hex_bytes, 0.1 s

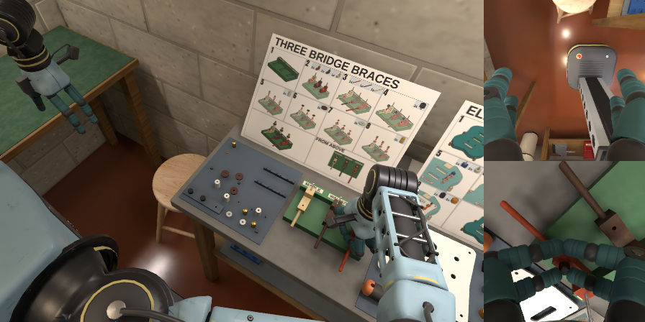R 267 663 272, 0 100 0, -26 0 97, 0, tips 19 -7 107, 19 6 107, -19 10 109, -19 -10 109. L -392 506 500, 0 100 0, 86 0 -52, 112, tips 19 66 131, 19 -66 131, -19 -66 131, -19 66 131. Base. Camera 1553, 2 81 59, 100 -2 0

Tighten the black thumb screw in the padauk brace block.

8037CF8018027FD538ECC8007F080E80081280E80081A80C8007F380C800800800800800800000800800800800800800800800800800800800800800800
